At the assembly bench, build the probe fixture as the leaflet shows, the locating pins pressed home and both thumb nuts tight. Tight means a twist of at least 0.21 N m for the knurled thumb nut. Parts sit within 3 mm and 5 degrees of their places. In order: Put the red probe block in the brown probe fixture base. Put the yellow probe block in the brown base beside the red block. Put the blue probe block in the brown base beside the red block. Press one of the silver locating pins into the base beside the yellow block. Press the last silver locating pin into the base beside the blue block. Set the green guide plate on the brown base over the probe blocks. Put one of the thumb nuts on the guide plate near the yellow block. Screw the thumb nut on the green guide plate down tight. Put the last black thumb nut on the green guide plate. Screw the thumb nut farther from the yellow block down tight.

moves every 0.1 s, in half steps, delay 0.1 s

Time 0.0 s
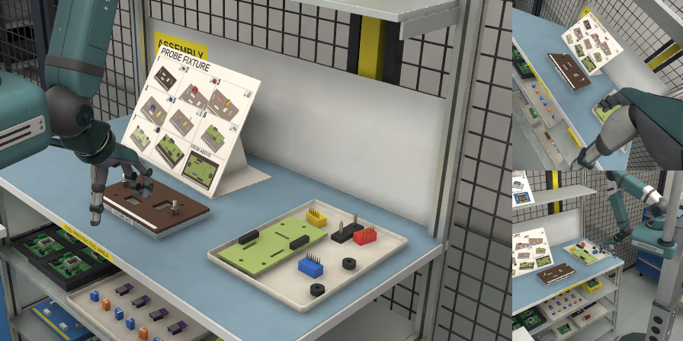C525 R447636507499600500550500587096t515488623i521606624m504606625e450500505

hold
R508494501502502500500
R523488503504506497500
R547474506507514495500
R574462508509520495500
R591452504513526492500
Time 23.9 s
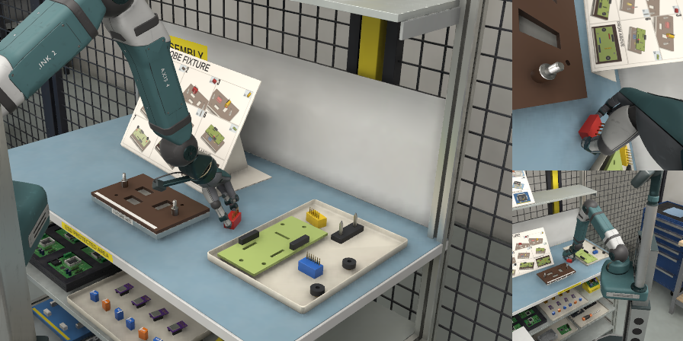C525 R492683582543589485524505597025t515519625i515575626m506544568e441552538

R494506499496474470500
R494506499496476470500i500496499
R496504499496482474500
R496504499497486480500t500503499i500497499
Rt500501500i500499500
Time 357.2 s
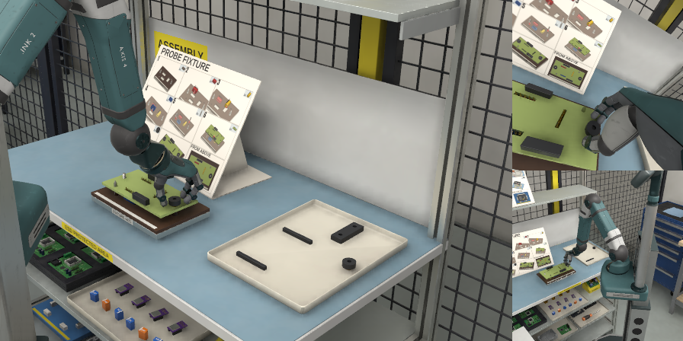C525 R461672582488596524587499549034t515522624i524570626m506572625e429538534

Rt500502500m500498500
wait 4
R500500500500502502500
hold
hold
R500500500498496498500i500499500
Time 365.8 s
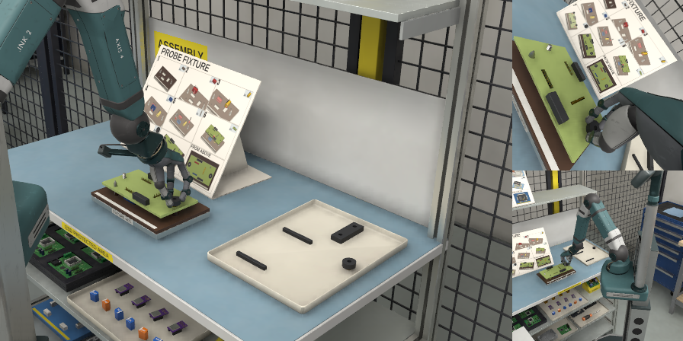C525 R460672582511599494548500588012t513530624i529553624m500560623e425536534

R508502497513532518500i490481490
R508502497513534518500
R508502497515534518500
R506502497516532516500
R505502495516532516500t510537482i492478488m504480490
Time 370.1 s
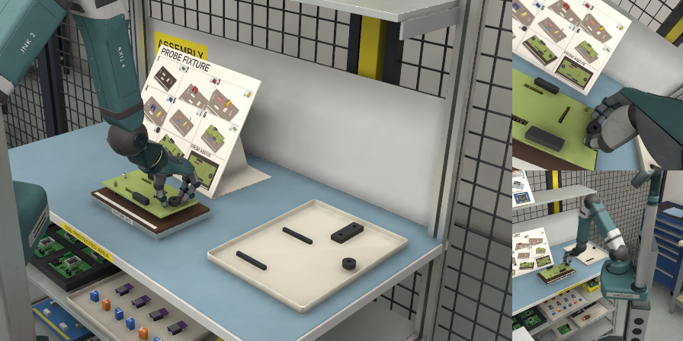C525 R461672582494598518580494560030t515524625i524569626m506569626e428538534

R499500504484472484500
R496500503484470484500
R496500503486470484500
R496500503486470484500
R496500503486470484500
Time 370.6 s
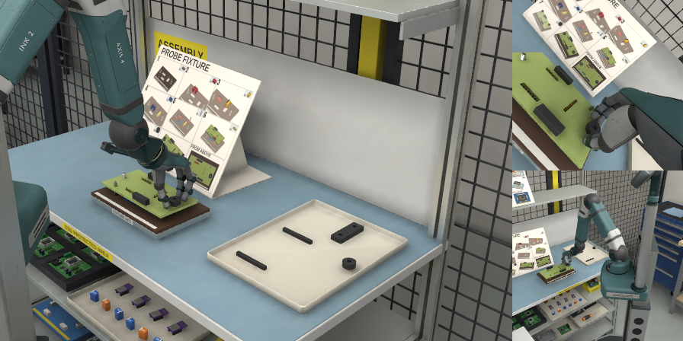C525 R461672582505600503561494579030t515524625i524569626m506570626e427537534

R496500503486470484500
R498500502486472484500
R498500500486472486500
R496502501488478488500
R496502501493484491500
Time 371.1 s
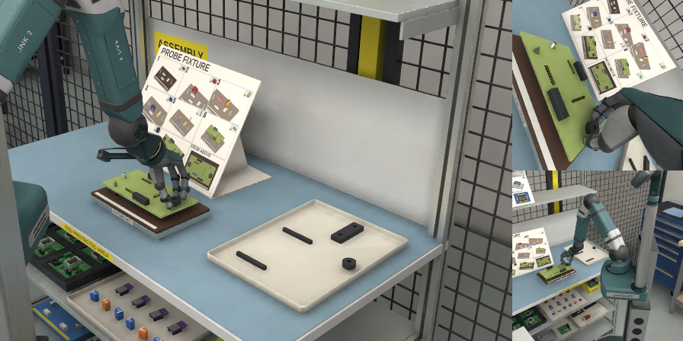C525 R461672582520598493538499592030t515524625i524569626m506570626e425537535

R498502500495492497500
hold
hold
R498502500500500500500t500504500i500497500m500497500
Rt500506500i500495500m500494500
Rt500506500i500494500
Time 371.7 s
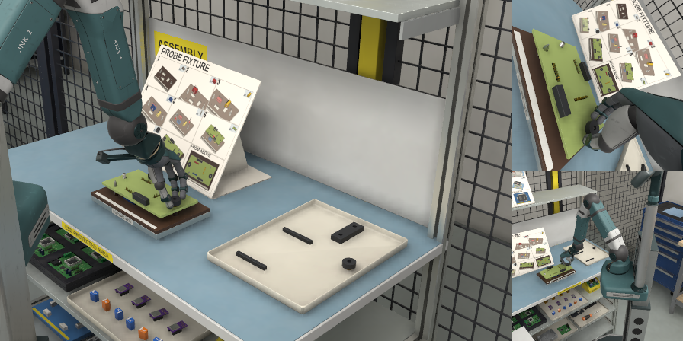C525 R461672582523597492533500594029t515525625i523569626m506569626e425537535

Rt500501500i500494500m500494500
R502502500t500500499i500494499m500494499
Ri500494499m500499499
Rt500505499i500498500m500498499
Rt502522494i499492497m499491496
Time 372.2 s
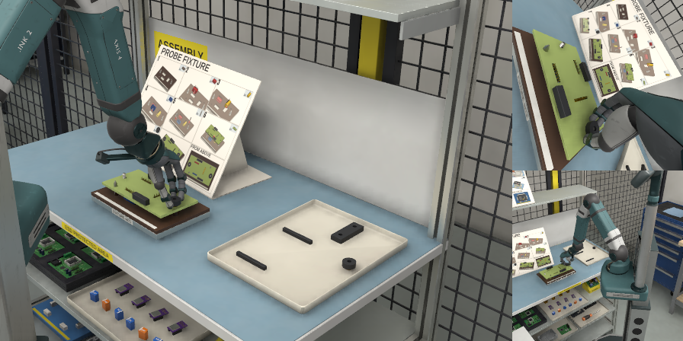C525 R460672582523597492533500594022t515525625i524561625m506563625e425537535

Rt504536486i498485494m499483492
Rt505543480i497480491m499479489
hold
Rt504541481
Rt503541480
hold
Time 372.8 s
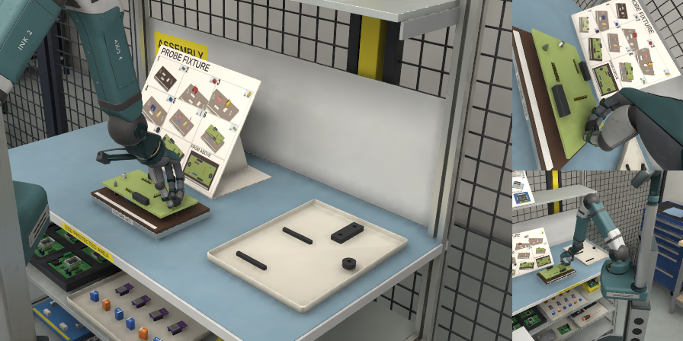C525 R461672582523597492534500594017t517528625i526560625m510562625e425537535

hold
R498502500503508506500
R500500500506518513500
R502500500506526517500
R502500500509528519500
R504500499511530519500t505537483i495484493m495480490
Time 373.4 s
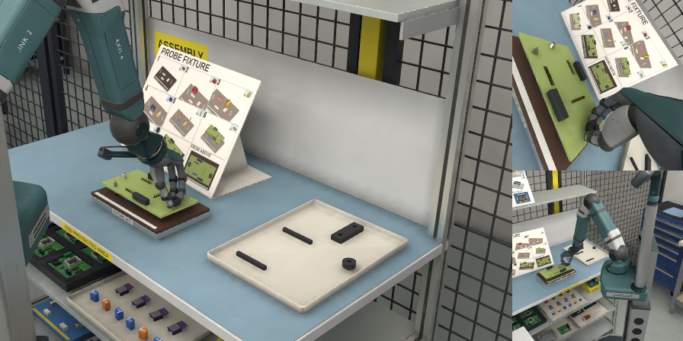C525 R461672582515599493544500590017t515529624i526559625m510563625e425537535

R504500497511530519500t506533486i495487495m495481492
R504500497512530516500t507531488i495489496m495482493
R504500497512530516500t509534485i495486494m495480491
R505500495514530516500t511538482i496484493m496477489
R507500495514530516500t513540480i497483492m496476488
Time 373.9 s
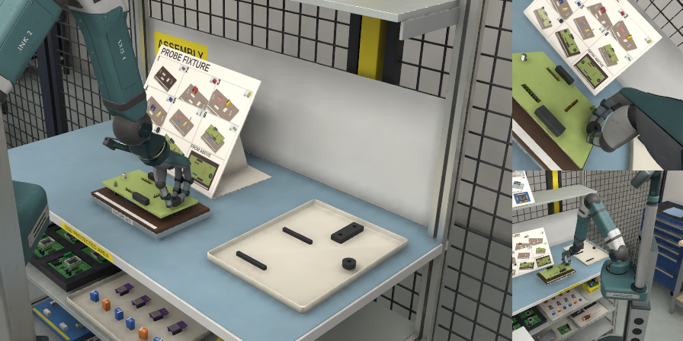C525 R460672582499600502566500575017t510530624i524559625m509564626e426537534

R507500493516532514500
R505500493516530514500
R503500495518530514500t514540481m495474487
R505500495518528512500
R505500495513520508500t517539481m495473486
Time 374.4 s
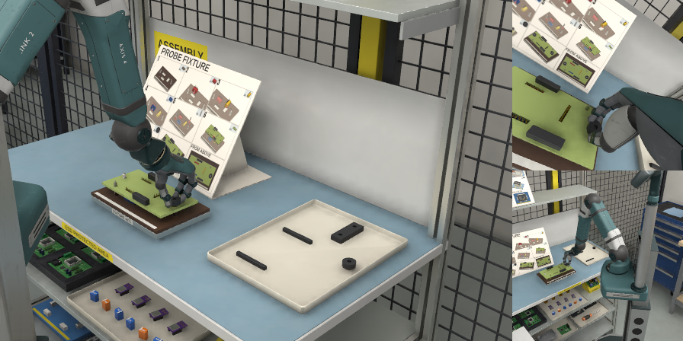C525 R461672582489598517583500556016t508531623i526557624m510565626e428537534

Rt519539480i494483492m500476488
Rm501478489
hold
hold
R498500502t518540480i496478490m494475488
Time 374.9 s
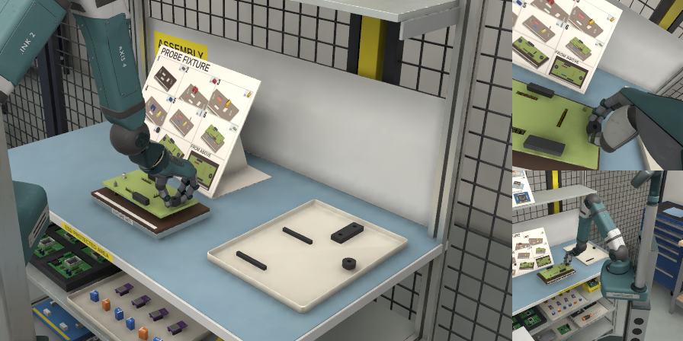C525 R461672581487596523587500549017t510530623i524561625m511563625e429538534

R498500502500500500500 B500500500
hold
Rt517540480i494477490m499480490
hold
Rt517540479m500482491
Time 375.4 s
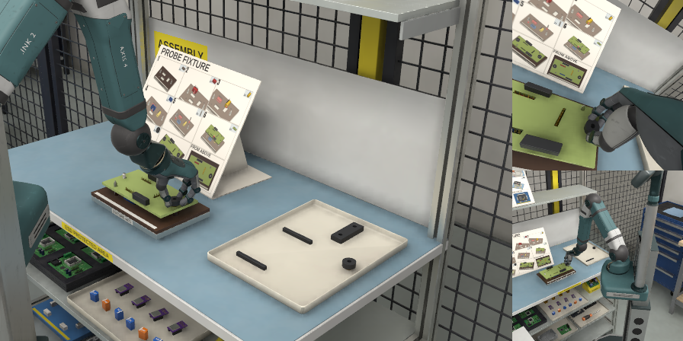C525 R462672581487596523587500549016t512530624i524562626m505560625e429538533

hold
Rm503484492
Ri502474489m505489495
Rt514533485i502477491m504490495
Rt504513496i503489497m500496498
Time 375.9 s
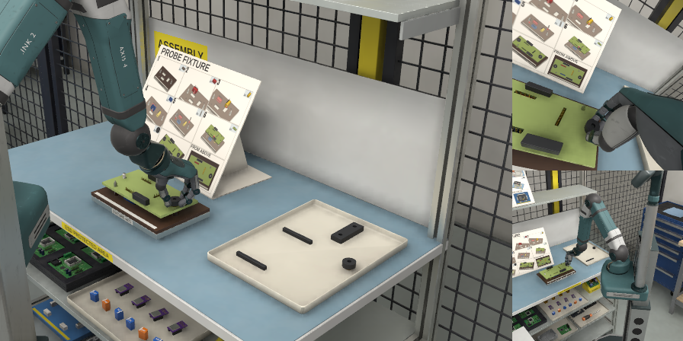C525 R462672580487596523587500549014t515531624i515564626m504556623e429538533

Rt496498500i502500500m497502501
Rt495496500i499501500m495507502
Rt497495500i499503500m496509502
Rt500492500i501506499m500512502
Rt502494500i504505499m503510501
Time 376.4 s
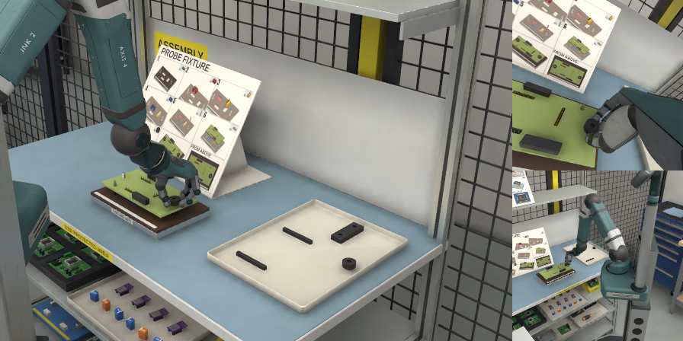C525 R461672581487596523587500548021t512527624i518568626m500559623e429538534

Rt502498500i504501499m505508501
R500500500t502501501i503499500m504506501
Ri502498500m502503501
Ri502499500m502502501
Rm502501501
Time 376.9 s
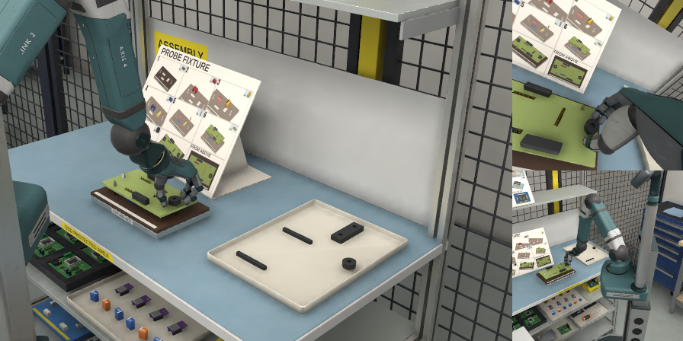C525 R461672581487596523587500549032t515523625i523570625m505570625e429538533

Rm503500501
Rt500502500m501500500
R498502502498496498500t500501500m500499500
R499500504495490497500
R497500505491484491500
R497500506486476490500
